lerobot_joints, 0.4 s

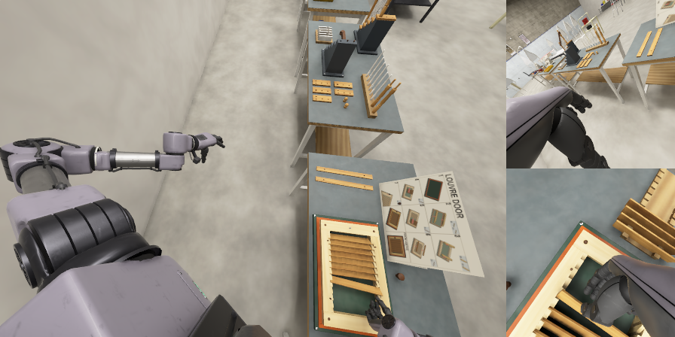R joints -9 33 82 36 -65 144, 381 -501 80, 64 33 -70, -58 -39 -72, 14, tips 15 33 124, 22 61 125, 5 61 126, -11 40 66, -27 38 60. L joints -44 71 122 14 -35 59, 362 438 260, 0 0 -100, -100 0 0, 96, tips 15 12 123, 26 -105 124, 5 -106 125, -16 -106 122, -40 -102 103. Torso joints 743. Base. Camera 204 40 954, 30 27 -92, 67 -74 0
{"right_j1.pos": -9.0, "right_j2.pos": 32.9, "right_j3.pos": 82.5, "right_j4.pos": 36.1, "right_j5.pos": -65.4, "right_j6.pos": 144.1, "right_grip.pos": 14, "right_thumb_x.pos": 14.8, "right_thumb_y.pos": 32.6, "right_thumb_z.pos": 123.9, "right_index_x.pos": 21.7, "right_index_y.pos": 61.2, "right_index_z.pos": 125.1, "right_middle_x.pos": 5.0, "right_middle_y.pos": 61.1, "right_middle_z.pos": 125.5, "right_ring_x.pos": -11.3, "right_ring_y.pos": 39.7, "right_ring_z.pos": 66.0, "right_little_x.pos": -27.0, "right_little_y.pos": 37.6, "right_little_z.pos": 59.6, "left_j1.pos": -44.3, "left_j2.pos": 70.9, "left_j3.pos": 121.5, "left_j4.pos": 14.3, "left_j5.pos": -35.3, "left_j6.pos": 58.9, "left_grip.pos": 100, "left_thumb_x.pos": 15.0, "left_thumb_y.pos": 12.0, "left_thumb_z.pos": 123.1, "left_index_x.pos": 25.9, "left_index_y.pos": -105.4, "left_index_z.pos": 124.4, "left_middle_x.pos": 5.0, "left_middle_y.pos": -106.2, "left_middle_z.pos": 125.3, "left_ring_x.pos": -16.1, "left_ring_y.pos": -106.3, "left_ring_z.pos": 121.7, "left_little_x.pos": -39.7, "left_little_y.pos": -102.0, "left_little_z.pos": 103.2, "t1.pos": 742.8, "forward.pos": 0.0, "left.pos": 0.0, "turn_left.pos": 0.0}

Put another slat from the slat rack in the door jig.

{"right_j1.pos": -7.4, "right_j2.pos": 31.1, "right_j3.pos": 79.2, "right_j4.pos": 34.8, "right_j5.pos": -63.9, "right_j6.pos": 142.3, "right_grip.pos": 14, "right_thumb_x.pos": 14.8, "right_thumb_y.pos": 32.0, "right_thumb_z.pos": 124.3, "right_index_x.pos": 21.4, "right_index_y.pos": 61.2, "right_index_z.pos": 124.8, "right_middle_x.pos": 5.0, "right_middle_y.pos": 61.9, "right_middle_z.pos": 125.4, "right_ring_x.pos": -11.3, "right_ring_y.pos": 39.7, "right_ring_z.pos": 66.0, "right_little_x.pos": -27.1, "right_little_y.pos": 37.5, "right_little_z.pos": 59.2, "left_j1.pos": -44.3, "left_j2.pos": 71.0, "left_j3.pos": 121.5, "left_j4.pos": 14.3, "left_j5.pos": -35.2, "left_j6.pos": 59.0, "left_grip.pos": 100, "left_thumb_x.pos": 15.0, "left_thumb_y.pos": 11.9, "left_thumb_z.pos": 123.1, "left_index_x.pos": 25.9, "left_index_y.pos": -105.4, "left_index_z.pos": 124.4, "left_middle_x.pos": 5.0, "left_middle_y.pos": -106.2, "left_middle_z.pos": 125.3, "left_ring_x.pos": -16.1, "left_ring_y.pos": -106.3, "left_ring_z.pos": 121.7, "left_little_x.pos": -39.7, "left_little_y.pos": -102.0, "left_little_z.pos": 103.2, "t1.pos": 742.8, "forward.pos": 0.1, "left.pos": 0.0, "turn_left.pos": 0.0}
